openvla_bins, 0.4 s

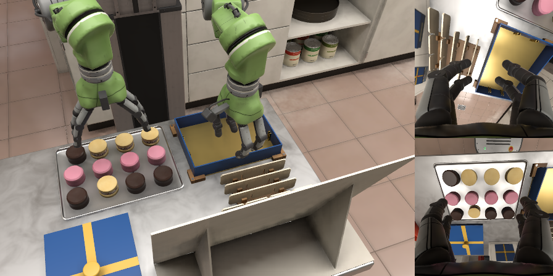R -208 -21 847, -1 67 74, 95 -23 22, 126, tips 18 -74 147, 18 74 147, -18 74 147, -18 -74 147. L 63 4 850, -1 66 75, -58 -61 53, 55, tips 18 41 147, 18 -31 147, -18 -31 147, -18 31 147. Base. Camera 1630, 1 -67 -75

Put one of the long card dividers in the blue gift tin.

128 128 128 128 128 128 255 128 128 128 128 128 128 128 128 128 128 128 128 117 141 114 127 161 164 46 128 115 128 128 136 128 128 138 128 128 120 128 128 128 128
